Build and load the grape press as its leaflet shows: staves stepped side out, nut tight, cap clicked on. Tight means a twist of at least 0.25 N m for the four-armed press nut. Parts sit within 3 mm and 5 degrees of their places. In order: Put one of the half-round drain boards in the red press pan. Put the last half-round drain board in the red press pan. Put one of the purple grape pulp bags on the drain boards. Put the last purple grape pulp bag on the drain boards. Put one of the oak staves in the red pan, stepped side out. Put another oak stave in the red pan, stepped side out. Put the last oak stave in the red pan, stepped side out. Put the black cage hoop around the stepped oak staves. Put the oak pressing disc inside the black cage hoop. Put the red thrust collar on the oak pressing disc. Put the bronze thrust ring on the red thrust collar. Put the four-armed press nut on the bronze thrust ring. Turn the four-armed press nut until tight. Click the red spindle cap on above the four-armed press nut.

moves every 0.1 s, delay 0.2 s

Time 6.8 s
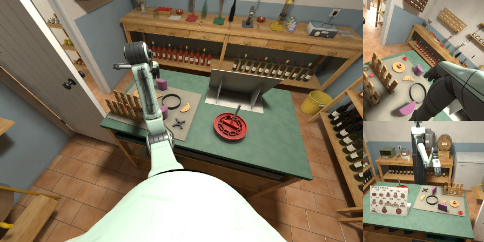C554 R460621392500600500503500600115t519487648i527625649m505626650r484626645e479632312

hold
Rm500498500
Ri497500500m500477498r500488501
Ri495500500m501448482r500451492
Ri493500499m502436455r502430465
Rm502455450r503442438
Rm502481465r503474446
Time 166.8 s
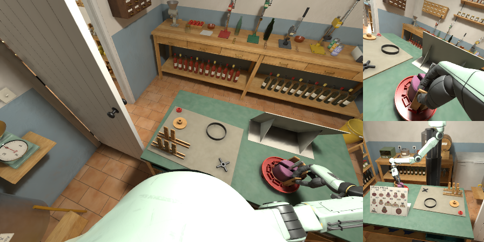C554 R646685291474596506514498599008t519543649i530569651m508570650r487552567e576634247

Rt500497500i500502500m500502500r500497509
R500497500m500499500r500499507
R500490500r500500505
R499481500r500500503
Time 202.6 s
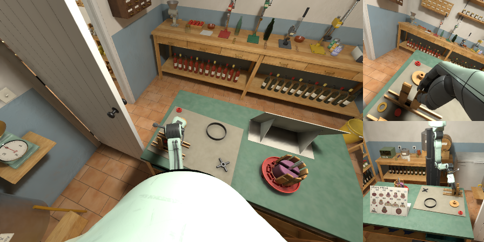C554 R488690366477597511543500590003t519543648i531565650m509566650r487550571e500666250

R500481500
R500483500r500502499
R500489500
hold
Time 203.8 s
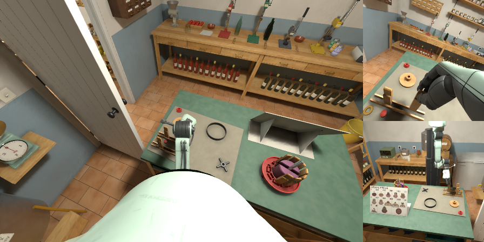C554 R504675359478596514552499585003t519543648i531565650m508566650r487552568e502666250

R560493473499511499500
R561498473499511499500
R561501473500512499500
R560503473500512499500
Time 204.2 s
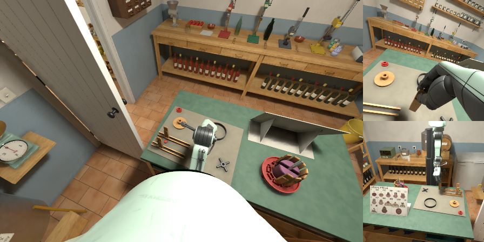C554 R530671348480596518566500575003t519543648i531565650m508566650r487552568e503667245

R560504473499511498500
R561504473499511498500
R561503474500511499500
R561502473500511499500
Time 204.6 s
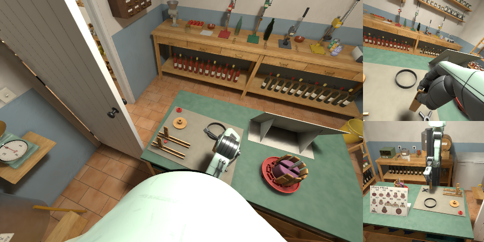C554 R557672336484596521578499563003t519543648i531565650m508566650r487552568e504667243

R561501473499512499500
R560500473499512499500
R560499473500512498500
R561498473500511498500
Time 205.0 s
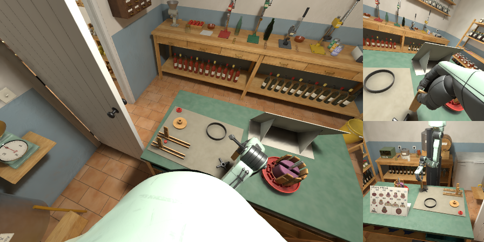C554 R583673324487596524587499549003t519543648i531565650m508566650r487552568e510667246

R561498473499511499500
R561499473499512499500
R559500473500511498500
R551502477500510498500
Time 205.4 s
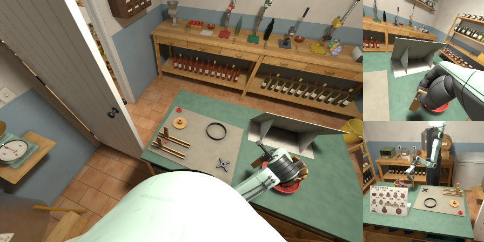C554 R610672312492596526594499534003t519543648i531565650m508566650r487552568e521665249

R540504482499508499500
R526508489499505499500
R513511495
R504508499
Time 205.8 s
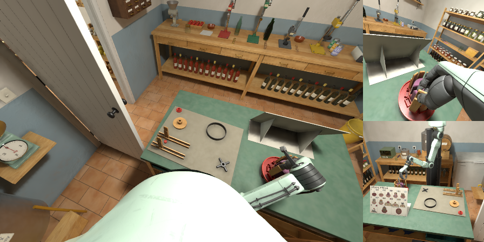C554 R630674303495596527598499522003t519543648i531565650m508566650r487552568e533661251

R500503500500501499500
hold
hold
hold
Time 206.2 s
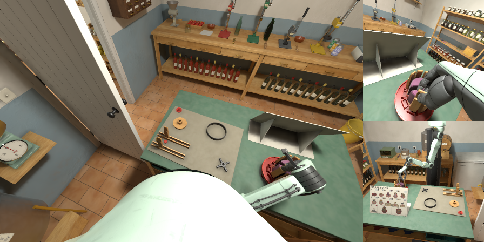C554 R632677302497596527598498520003t519543648i531565650m508566650r487552568e533661250

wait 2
R500500500
R501502501500502500500
R501503501
R500505500
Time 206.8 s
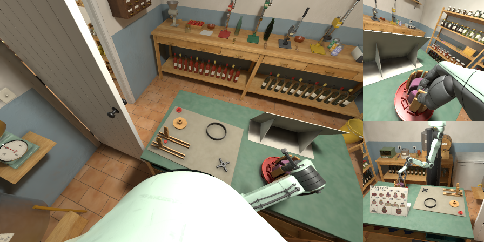C554 R633677303497596527598498520003t519543648i531565650m508566650r487552568e533661250

R500505499
R500505500i497486494
R500505500
R500505500
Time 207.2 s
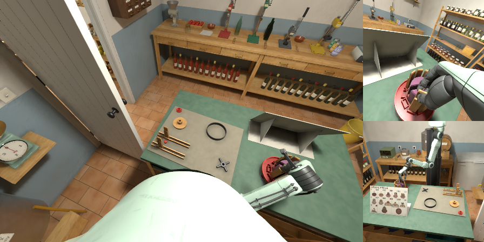C554 R633679303497596527598498519003t519543648i531565650m508566650r487552568e532662250

R500505500
R500506500
R500506500
R500505500
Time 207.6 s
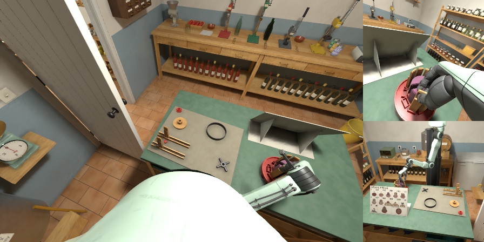C554 R633681303497596527598498519003t519543648i531565650m508566650r487552568e532662250

R499505500
R499505500
R500504500
hold
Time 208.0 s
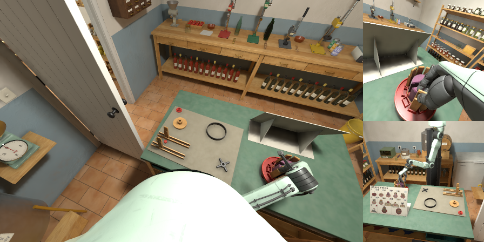C554 R633684303497596527598498519003t519543648i531565650m508566650r487552568e531662250

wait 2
Rt502513496i498493497m500494497
Rt499500500i500499500m500499500
Rt500499500i500501500m500501500
hold
Rt500500499i500501500m500501500
Ri500501500m500501500
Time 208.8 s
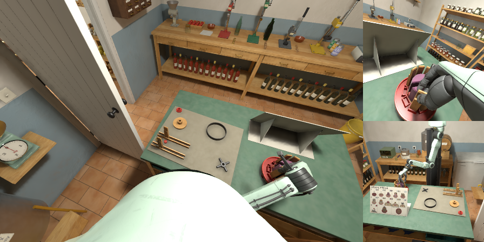C554 R633684303497596527598498519007t519541649i531566650m508567650r487552568e530662250

Rt500496500i500505500m500505500r500500501
Rt500494500i500509499m500507499r500498505
Ri499507500r500497508
Rt500499500m500503500r500497508
R500496500t500502500r500499506
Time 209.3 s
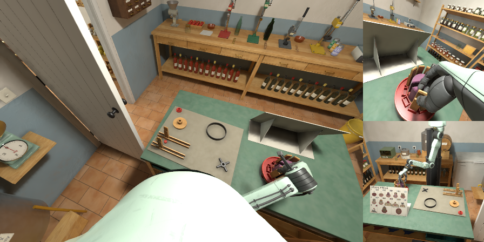C554 R633685303497596527598498519018t519536648i531573650m508573650r487551571e530662249

R500488500
R497481501r500500502
R493479502500499500500
R484482507500497500500
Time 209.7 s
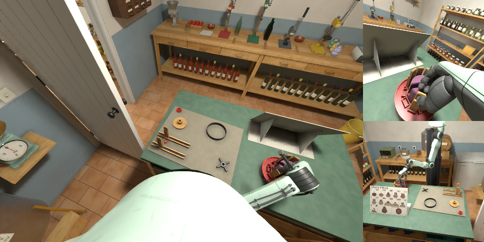C554 R633681303497596527598498518019t519537648i530575650m508575650r487549578e531662250

R470486514500494500500
R457490519500492500500
R449493522500491501500
R444496525500490501500
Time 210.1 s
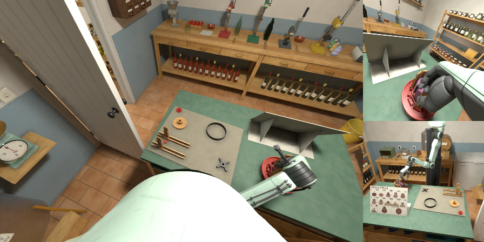C554 R623674307496596527597497524019t519538648i530575650m508575650r487548579e529663250

R443497526500490501500
R443498525500490501500
R444499525500489501500
R443500526500489501500
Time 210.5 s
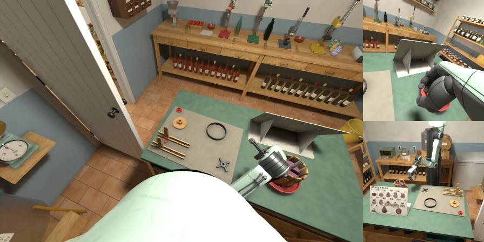C554 R598672318493596525593497538019t519538648i530575650m508575650r487548579e517665249

R443500526500489501500
R443500525500490502500
R443500525500490502500
R443500526501489501500
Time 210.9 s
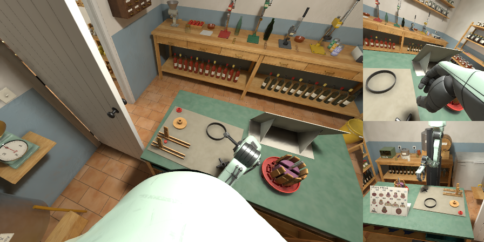C554 R573672329489597523586497552019t519538648i530575650m508575650r487548579e508667245

R443500526500489501500
R443500526500489501500
R443501526500489502500
R443501526500490502500
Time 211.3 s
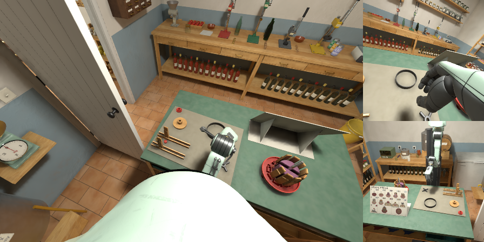C554 R548671340485597520577498564019t519538648i530575650m508575650r487548579e504667243

R443501526501490501500
R443501526501489501500
R442501526500489501500
R442502526500490501500
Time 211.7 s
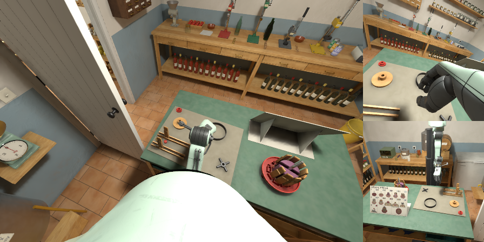C554 R523672350482597518566498575019t519538648i530575650m508575650r487548579e503667245

R443503527500490502500
R444504526500489502500
R444506525500489501500
R450508522500491501500
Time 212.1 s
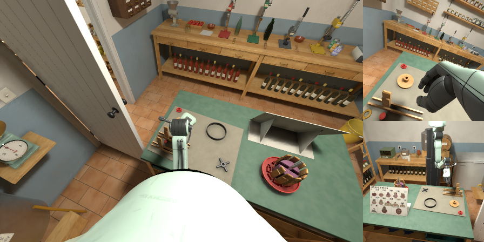C554 R498673362479597514554499584019t519538648i530575650m508575650r487548579e501666252

R461511518501493501500
R475514512501496501500
R489515506500498501500
R497511502
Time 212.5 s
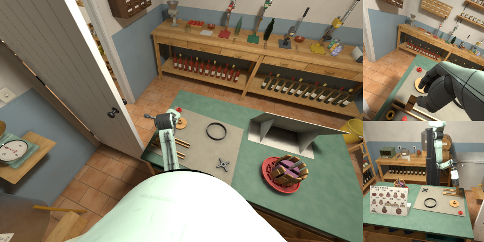C554 R479677370478597511543499590019t519538648i530575650m508575650r487548579e498665260

R500505500
hold
hold
hold
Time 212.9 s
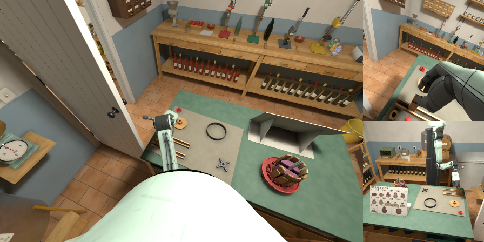C554 R477681371477597511542500591019t519538648i530575650m508575650r487548579e497665260

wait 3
R500506501t500498501i500502500m500502500
R499511501
R499514500
R500515500501500500500
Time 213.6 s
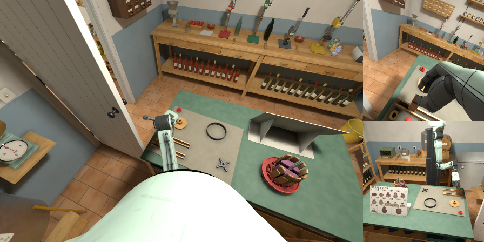C554 R477682371477597511542500591020t519537648i530575650m508576650r487548579e497665260

R500513500
R500510500
R500506500
hold
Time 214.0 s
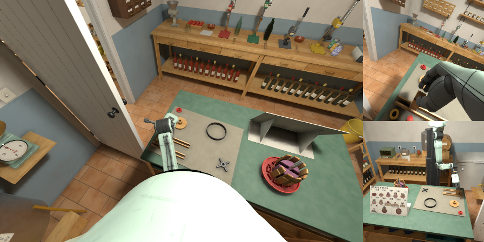C554 R476688371477597512542499591023t519536649i530577650m508577650r487548579e498665257

hold
Rt501504500i500497500m500498500
Rt501507500i500494500m500495500
Ri500494500m500495500
Rt500506500i500494500m500495500
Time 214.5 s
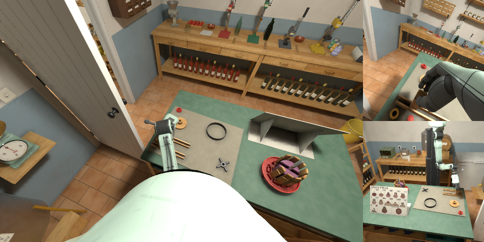C554 R476689371477597512542499591021t519536649i530576650m508577650r487548579e498666256

Rt500506500i500494500m500495500
Rt500506500i500494500m500495500
Rt500502499i500497499m500499500
Rt501511496i499494498m500496498r500500499
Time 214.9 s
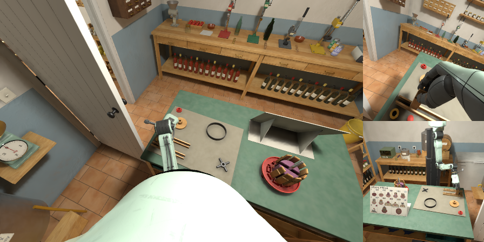C554 R476689371477597512542499591007t520544649i531569651m508570650r487548579e498666256

R500501500t502521492i498490496m499492496r500500496
Rt503528489i497487495m499489494
Rt503526489m499489494r500500496
R500498500t503526489i497486494m500488494r500500497
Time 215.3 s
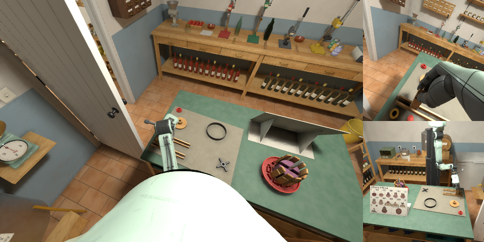C554 R476690371477597512542499591004t520545649i531568651m508569650r487549578e498666256

R500491500t503526490r500500497
R500483500r500501497
R500481500
R500483500r500501497
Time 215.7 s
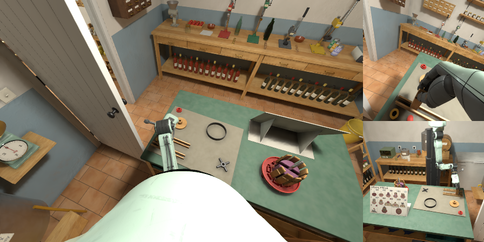C554 R476688371477597512542499591003t519546649i530567650m509569649r487549573e498665257

R500490500
R500496500r500501497
hold
hold
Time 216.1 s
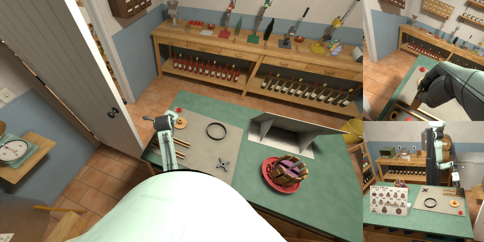C554 R476681371477597512542499591003t519546649i530567650m509569649r487550570e497665259

R509497497500503500500r499501499
R519493494500508500500
R532488490500514500500
R544485486500519500500
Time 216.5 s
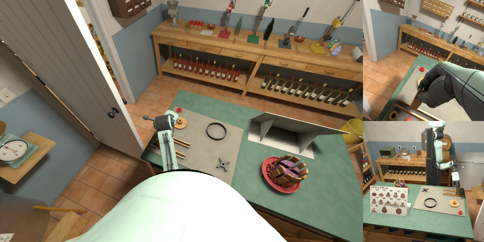C554 R478681371477597512544499590003t519546649i530567650m509569649r487551568e497665259

R553484482500523500500
R558485480500525500500
R560488480500525500500
R560491480500525499500
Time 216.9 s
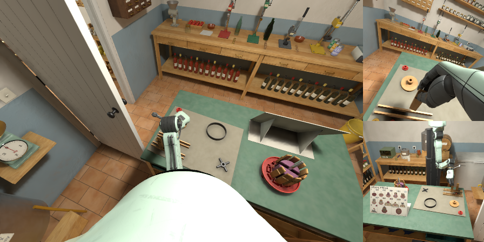C554 R496675365480596519567499575003t519546649i530567650m509569649r486551567e499666256

R561495480499525499500
R562499480499524499500
R561502480499524499500
R561503480499524499500
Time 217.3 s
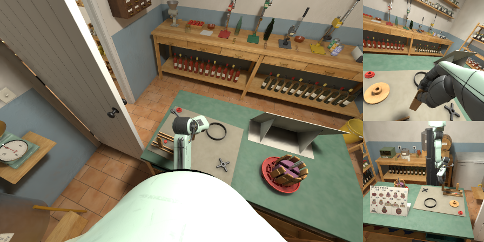C554 R523670356488596525589500545003t519546649i530567650m509569649r486551567e502666254

R562504480499524499500
R562504480499524499500t504526490i498487495
R562503481500524498500
R561503481500524498500
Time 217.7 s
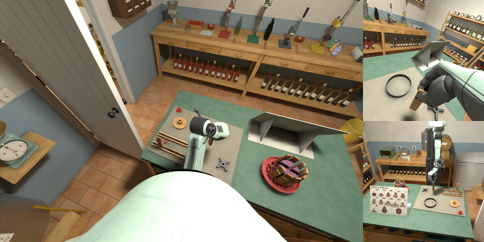C554 R551672348497596527599500510003t519546649i530567650m509569649r486551567e506666256

R561502480499525499500
R562500480499525499500
R562499481499525499500
R562499481499525499500
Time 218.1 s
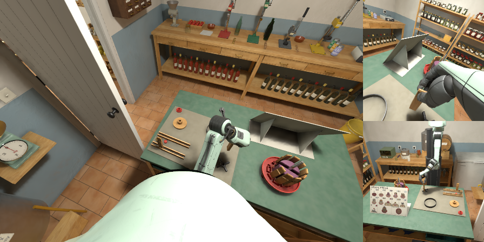C554 R578673339507596526597500474003t520546649i531567650m509569649r486551567e512664262

R562499481499525499500
R562500482499525499500
R562500481499525499500
R560500482500523499500
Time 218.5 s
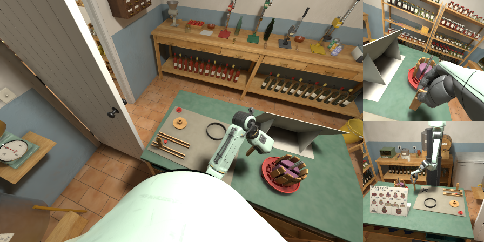C554 R605673330516596521580500441003t520546649i532567650m509569649r486551567e525659271

R553502484500520498500
R542504487499517499500
R526507491499511499500
R512510495500505499500
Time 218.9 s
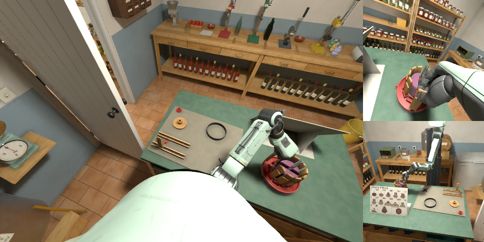C554 R631673322522596514555499417003t520546649i532567650m509569649r486551567e541650280

R503507498
R500502500
hold
Rt505526490
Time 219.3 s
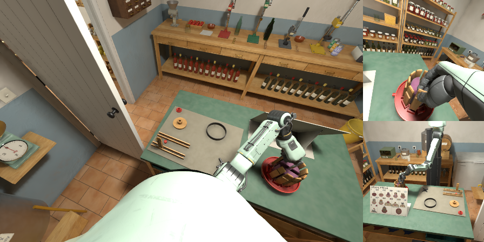C554 R639677319524596511546499411003t520546649i532567650m509569649r486551567e547646281

hold
hold
hold
R500500499
